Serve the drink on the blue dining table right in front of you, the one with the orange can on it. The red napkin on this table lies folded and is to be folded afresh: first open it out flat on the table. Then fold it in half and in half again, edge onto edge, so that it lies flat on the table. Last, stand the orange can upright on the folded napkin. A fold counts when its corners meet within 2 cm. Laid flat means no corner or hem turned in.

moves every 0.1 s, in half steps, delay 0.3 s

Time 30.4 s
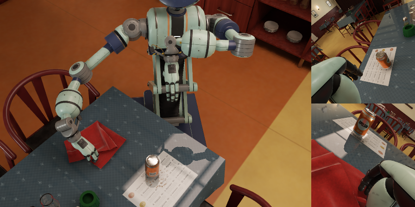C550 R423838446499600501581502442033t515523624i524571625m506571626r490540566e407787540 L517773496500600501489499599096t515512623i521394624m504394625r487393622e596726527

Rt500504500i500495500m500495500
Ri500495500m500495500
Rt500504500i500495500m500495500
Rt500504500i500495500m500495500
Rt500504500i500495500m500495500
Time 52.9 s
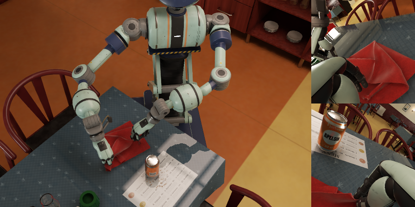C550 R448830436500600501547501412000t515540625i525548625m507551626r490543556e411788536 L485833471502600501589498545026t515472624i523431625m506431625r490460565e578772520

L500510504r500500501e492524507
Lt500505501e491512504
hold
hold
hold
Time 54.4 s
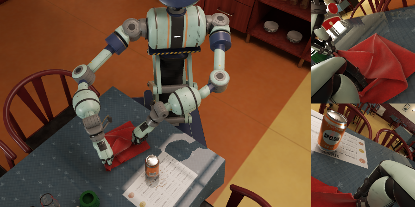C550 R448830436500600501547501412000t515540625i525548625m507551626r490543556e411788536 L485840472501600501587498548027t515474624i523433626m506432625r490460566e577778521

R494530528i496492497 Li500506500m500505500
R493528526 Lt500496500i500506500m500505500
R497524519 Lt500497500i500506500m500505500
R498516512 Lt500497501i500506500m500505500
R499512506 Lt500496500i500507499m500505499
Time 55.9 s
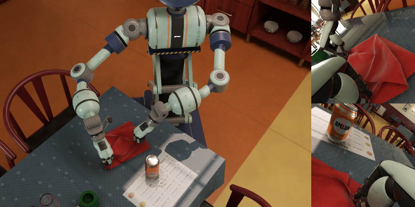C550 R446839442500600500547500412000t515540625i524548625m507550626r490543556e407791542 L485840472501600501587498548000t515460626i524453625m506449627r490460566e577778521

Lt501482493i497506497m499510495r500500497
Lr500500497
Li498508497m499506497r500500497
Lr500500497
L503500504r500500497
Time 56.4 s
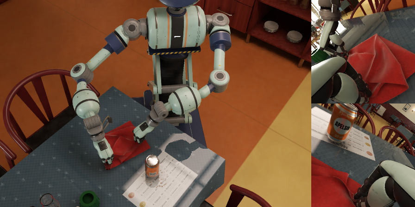C550 R446839442500600500547500412000t515540625i524548625m507550626r490543556e407791542 L485840472501600501587498548000t514456624i523452625m506453625r490460563e577778521

Lr500499497
Lr500499497
hold
Lr500499498
hold
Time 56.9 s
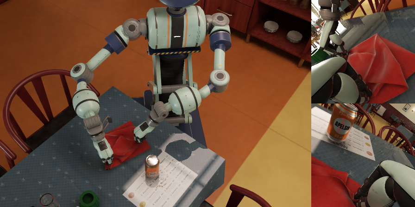C550 R446839442500600500547500412000t515540625i524548625m507550626r490543556e408791542 L485840472501600501587498548000t515456624i525452625m506453625r490459558e578778521

R501504503 L510490510r500498499
Re516500484 L523478520499502502500
L531478522496502503500
L533484523
L533494527500502500500
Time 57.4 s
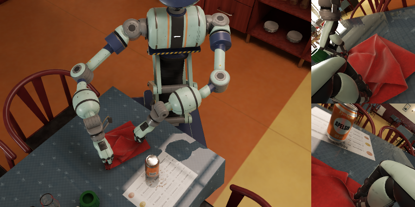C550 R446839442500600500547500412000t515540625i524548625m507550626r490543556e407791542 L488838474501600501588499548000t515456624i525452625m506453625r490457555e581777520

L533496527500504500500
L535500528500504500500t500501500i499497500m500497500r500501502
L536500526500504500500r500502505
L536502526501504498500r500503507
L533504527501504498500t500494499i499500500m500501500
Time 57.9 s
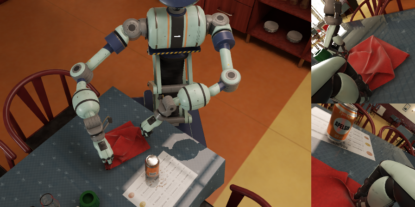C550 R446839442500600500547500412000t515540625i524548625m507550626r490543556e407790542 L497836480500600499589501546000t515457624i524452625m506452625r490457556e594776521

L531512526500506500500t501495499m501500500
L529520522500506500500t501496499i500499500
L519516515t500498499i501499500r500500501
L507506508i501499500m499500500r500500502
L500500504
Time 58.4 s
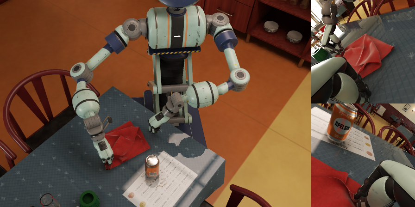C550 R446839442500600500547500412000t515540625i524548625m507550626r490543556e407790542 L505838486500600499591501542000t515458625i523451625m506450625r490460563e604778523

hold
hold
hold
hold
Lt500498499
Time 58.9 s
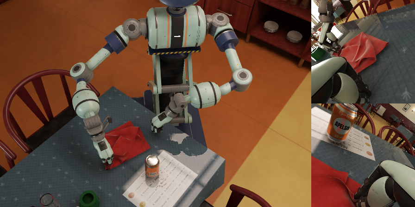C550 R446839442500600500547500412000t515540625i524548625m507550626r490543556e407790542 L507839487500600499591500542000t514458625i524452625m506450625r490460565e605779523

hold
hold
Lt500497499r500500499
hold
hold
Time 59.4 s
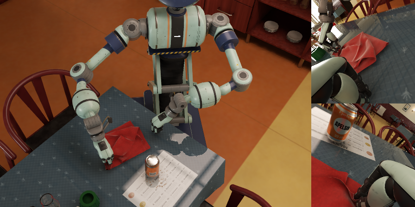C550 R446839442500600500547500412000t515540625i524548625m507550626r490543556e407790542 L507839487500600499591500542000t514459624i523452625m505450625r490460565e605779523

hold
hold
Li501497501
hold
hold
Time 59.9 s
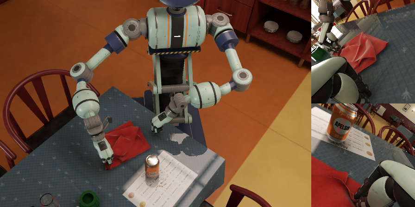C550 R446839442500600500547500412000t515540625i524548625m507550626r490543556e407790542 L507839487500600499591500542000t514459624i523452625m505450625r490460564e605779523

Lt499498499i501498500
Li501499500r500500499
hold
hold
hold
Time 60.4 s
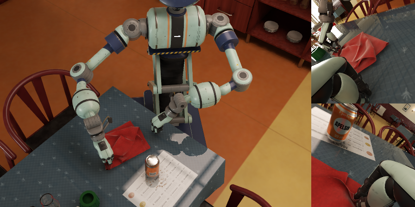C550 R446839442500600500547500412000t515540625i524548625m507550626r490543556e407790542 L507839487500600499591500542000t514458624i524451625m506450625r490460564e605779523

hold
hold
Lr500500501
hold
hold
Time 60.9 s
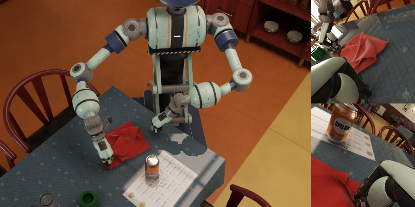C550 R446839442500600500547500412000t515540625i524548625m507550626r490543556e407790542 L507839487500600499591500542000t514458624i524452625m506450625r490460563e605779523

hold
hold
hold
hold
hold
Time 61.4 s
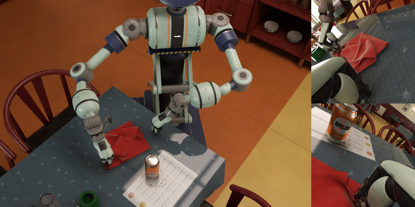C550 R446839442500600500547500412000t515540625i524548625m507550626r490543556e407790542 L507839487500600499591500542000t514458624i524452625m506450625r490460564e605779523

hold
hold
hold
hold
hold
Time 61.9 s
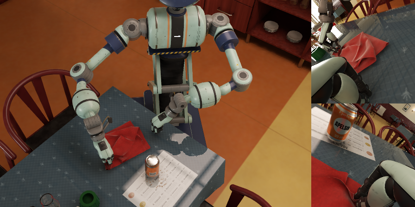C550 R446839442500600500547500412000t515540625i524548625m507550626r490543556e407790542 L507839487500600499591500542000t514458624i524452625m506450625r490460564e605779523

hold
hold
hold
hold
hold
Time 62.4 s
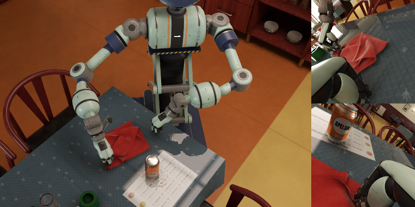C550 R446839442500600500547500412000t515540625i524548625m507550626r490543556e407790542 L507839487500600499591500542000t514458624i524452625m506450625r490460564e605779523

hold
L487484495
L474470486503498499500t499502499i501493501m500496500e461486488
L465470481503496499500t499511500i502486502m501488501r500500501e457482488
L464478478t499517500i502482502m501483501r500500502
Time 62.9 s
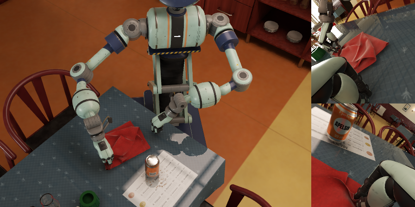C550 R446839442500600500547500412000t515540625i524548625m507550626r490543556e407790542 L506838486500600499591500542000t514458624i524452625m506450625r490460564e604778523

L464488478500496500500t500515500i501482501m500486500r500500502
L462492477500496500500t501508500i499490499
L459496475501496498500i499495498
L460498474
L462500474500498500500
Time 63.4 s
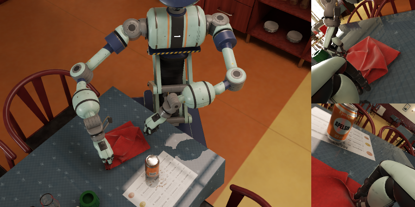C550 R446839442500600500547500412000t515540625i524548625m507550626r490543556e407790542 L496833479500600501589499545027t513475624i525433627m506432625r490460566e593774520

L464506478500498500500t501499500
L474520486i499501500m501500500
L484532491498498499500
L492524498
hold
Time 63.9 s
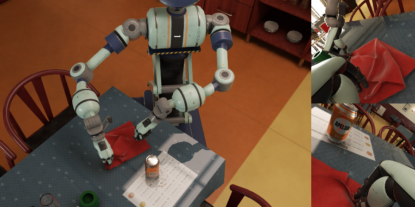C550 R446839442500600500547500412000t515540625i524548625m507550626r490543556e407790542 L487834472501600502589498546029t514475624i524432625m506432625r490460566e579776520

hold
hold
L502500501i500499500
L502502496
hold
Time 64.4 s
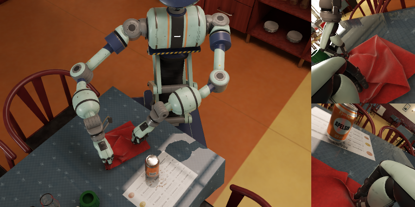C550 R446839442500600500547500412000t515540625i524548625m507550626r490543556e407790542 L485838471502600501588498547028t515475624i524433625m507432625r490460566e577778521

hold
hold
L500500504
L500504504
L500506504
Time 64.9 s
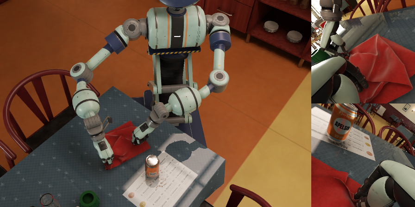C550 R446839442500600500547500412000t515540625i524548625m507550626r490543556e407790542 L485839470501600501588498547028t515475624i524432625m507432625r490460566e577778521

L501506503
L501506503
L501506503
L503508504i500499500
Lm500499500
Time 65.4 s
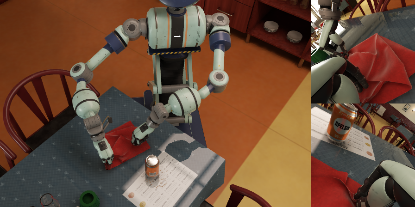C550 R446839442500600500547500412000t515540625i524548625m507550626r490543556e407790542 L485840470501600501588498547028t515475624i524432625m507432625r490460566e576779521

Lt500501500
Lt500501501m499498501
hold
Li501498501
hold
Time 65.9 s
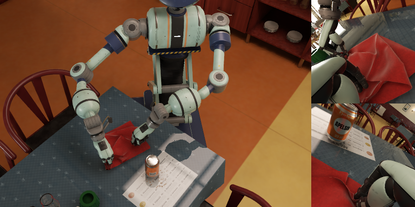C550 R446839442500600500547500412000t515540625i524548625m507550626r490543556e407790542 L485841470501600501588499547028t515475624i523432625m506432625r490460566e576779521

L503506504500500500500t501501500
L504506505499500502500
L508504507498500504500i500498500m501498501
L510504510497500505500t500502500
L514504512497500505500t500502500
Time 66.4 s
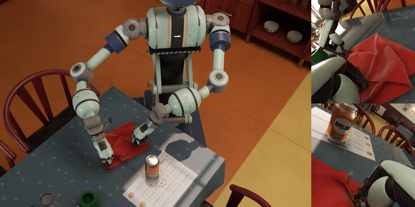C550 R446839442500600500547500412000t515540625i524548625m507550626r490543556e407790542 L485840470500600501588499547028t515474625i524432626m506431625r490460566e577779521

L517504514497500505500i500501500
L521504516498500504500m500501500
L525506521499500502500
L529506522t500503501m500502499
L532506524500500500500
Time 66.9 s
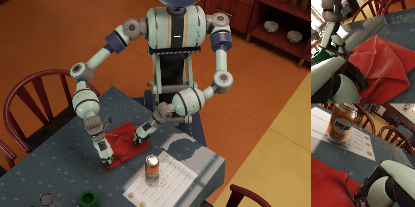C550 R446839442500600500547500412000t515540625i524548625m507550626r490543556e407790542 L489840473495600498588505547029t515474624i524431626m507429626r490460566e585781521

L534506525t500504501
L535506528t500505501
L535508528
L534508525501500498500
L530506523502500496500t500506501
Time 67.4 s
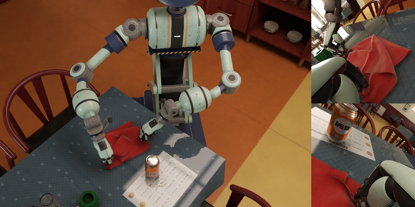C550 R446839442500600500547500412000t515540625i524548625m507550626r490543556e407790542 L496840479495600498588506547027t515473624i524431626m507431625r490460566e595782522

L527506522502500496500
L523506520502500496500t500506501
L518506517503500495500
L514506512
Lt500505501
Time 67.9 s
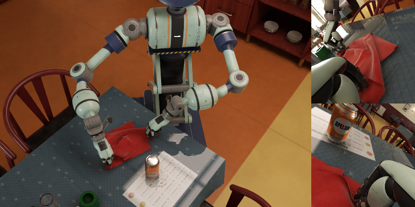C550 R446839442500600500547500412000t515540625i524548625m507550626r490543556e407790542 L503840483496600498588504547028t515474624i524431626m507431625r490460566e603782524

hold
hold
hold
hold
L501506503501500498500
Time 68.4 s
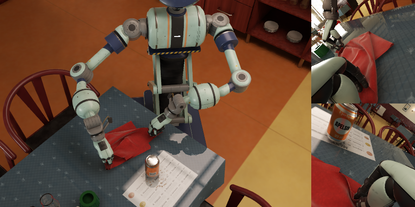C550 R446839442500600500547500412000t515540625i524548625m507550626r490543556e407790542 L505840485498600499588502547030t515476625i524431626m507431625r490460566e604781524

L501506503502500496500t501503500
L501504503502500496500
hold
L503504504
Lt500501500
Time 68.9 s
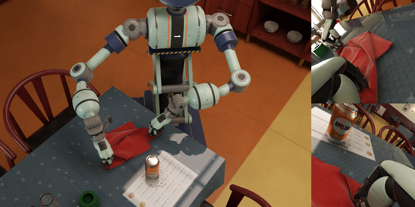C550 R446839442500600500547500412000t515540625i524548625m507550626r490543556e407790542 L505841485500600501588500547031t515477624i524431626m507431625r490460566e603781523

L501504503
Lt500500501
Lt500501500i500501500
Lt500496500i500505500m500504500
Lt500494500i500506500m500505500
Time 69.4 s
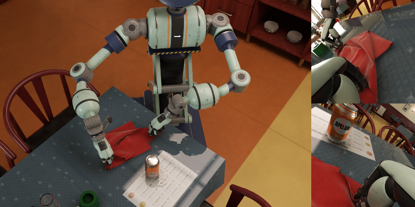C550 R446839442500600500547500412000t515540625i524548625m507550626r490543556e407790542 L505841485500600501588500547031t515478624i524431625m507431625r490460566e603781523

Li500506500m500505500
Lt500495500i500506500m500505500
L501506503t500494500i500506500m500505500
Li500506500m500505500
Lt500494500i500506500m500505500
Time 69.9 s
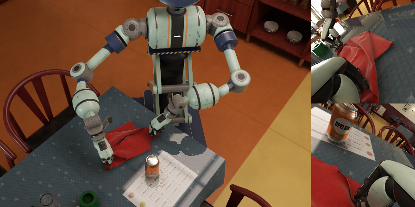C550 R446839442500600500547500412000t515540625i524548625m507550626r490543556e407790542 L505841485500600501588500547021t515473625i524437626m507436625r490460566e603781523

Lt500494500i500506500m500505500
L501504503t500494500i499507500m500505500
Lt500494500i499507499m500505500
Lt500494500i500506499m500505500
Lt500493500m500506500
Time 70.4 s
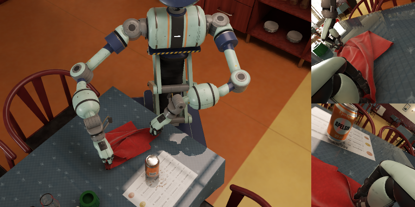C550 R446839442500600500547500412000t515540625i524548625m507550626r490543556e407790542 L505841485500600501588500547004t515465625i524446626m507444625r490460566e603781523

Lt500492499m500506500
Lt500493498i499503499m499503499
Lt501488496i498505498m499505497r500500499
L502506505t501483494i497507497m499507496r500500497
Li497507497
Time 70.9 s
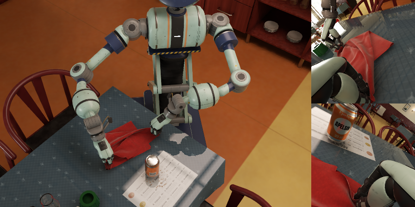C550 R446839442500600500547500412000t515540625i524548625m507550626r490543556e407790542 L505840485500600500588500547000t515462626i525451625m507450627r490460566e603781523

Lm499508496r500500497
Lt501483494r500500497
hold
R498502504 Lr500500497
R491478509498502499500 L493480512499498502500
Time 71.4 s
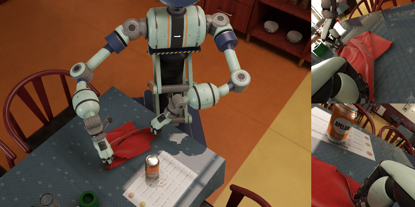C550 R446839442500600500547500412000t515540625i524548625m507550626r490543556e407790542 L505840485500600500588500547000t515461626i524451625m507449626r490460562e603781523

R481446517495506497500 L482446524497496505500r500499497
R476422523491506495500 L476420532494494506500
R472416526493506496500 L474416538494494506500r500499498
R473418524493506496500 L472418539496496507500r500499498
R471422523493504496500 L471420537497496505500r500499499e489464492
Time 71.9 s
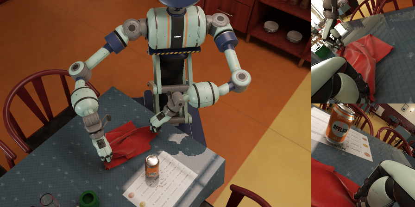C550 R443830444502600497545497411000t515540625i524548625m507550626r490543556e402786546 L502831488497600498587503549000t515461626i524451625m507449626r490459558e604778523

R470424525495504497500 L472422539497496505500r500499499
R470422527495504497500 L471422541497498505500
R470424527493504496500 L469422545497498505500
R470424527493504496500 L469422545496498507500
R469426528495504497500 L468426546496498507500
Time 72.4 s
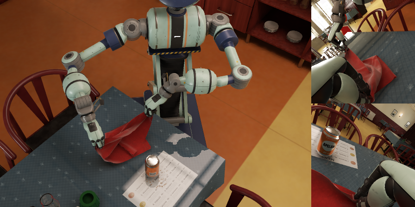C550 R437810449504600491541490409000t515540625i524548625m507550626r490543556e395777554 L495811497492600495585510552000t515461626i524451625m507449626r490457556e600768521

R467426527494504499500 L468426546497496505500
R466428529492504498500 L467428548497496505500e472462496
R465430531493504496500 L464430549496498507500
R465432531495502497500 L464430549496498507500
R465434531495502497500 L463432548496498507500
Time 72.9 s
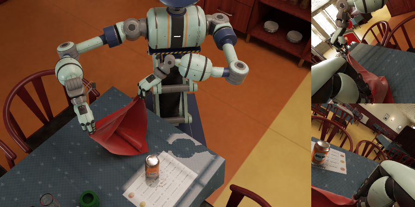C550 R428790456506599485537484409000t515539625i524548625m507550626r490543556e389768563 L486791508487599491583516554000t515461626i524451625m507449626r490457556e592757519

R462434532493504496500 L462436550494496506500e463454505
R459436534492504498500 L461436551494496506500e470422513
R457436538492504498500 L457436554493498508500e475396525
R457438541495504497500 L457438554493498508500e479392534
R458440539495504497500 L456440556495498509500e476394544
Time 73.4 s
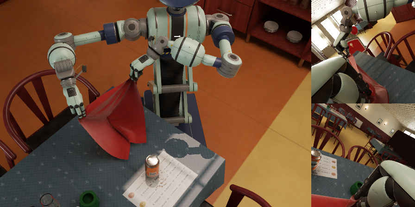C550 R418770464508597478534476409000t515539625i524548625m507550626r490543556e386760572 L475771521480597486580524556000t515461626i524451625m507449626r490457556e581741521

R457442538492504498500 L455440553496498507500e473398554
R453444540492504498500 L452442554496498507500e470402563
R452444542492504498500 L451444557495498509500e470410572
R451444544492502498500 L450444559493498508500e468418580
R453446545494502499500 L450446559493498508500e467426587
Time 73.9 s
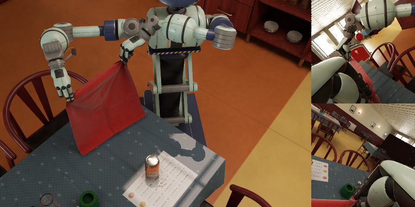C550 R407755472509596472530471409000t515539625i524548625m507550626r490543556e384752583 L464756533475595481577531556000t515461626i524451625m507449626r490457556e571709536

R451448544494504499500 L448448558495498509500e465434593
R451450544492504498500e500510488 L449450556495498509500e464446595
R466466534e500514479 L464464542494498506500e477470563
L484484521e493494517
R499502502 Le504504489
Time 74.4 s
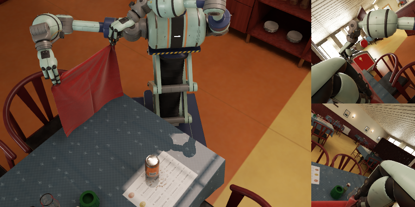C550 R394740483510593466526464410000t515539625i524548625m507550626r490543556e384749591 L449742548468592476572540556000t515461626i524451625m507449626r490457556e560688564

hold
hold
hold
hold
hold
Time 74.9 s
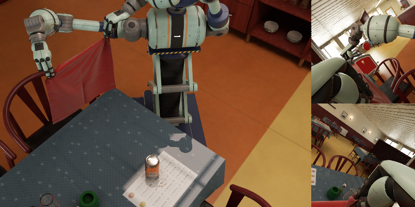C550 R391737485510593464526463411000t515539625i524548625m507550626r490543556e384749591 L446739551467591474571542556000t515461626i524451625m507449626r490457556e558686569

hold
hold
hold
hold
hold
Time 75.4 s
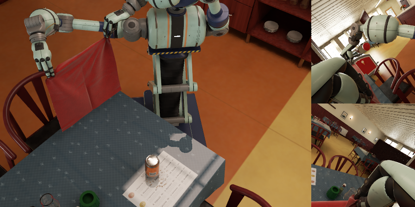C550 R391737485510593464526463411000t515539625i524548625m507550626r490543556e384749591 L446739551467591474571542556000t515461626i524451625m507449626r490457556e558686569

hold
hold
hold
hold
hold
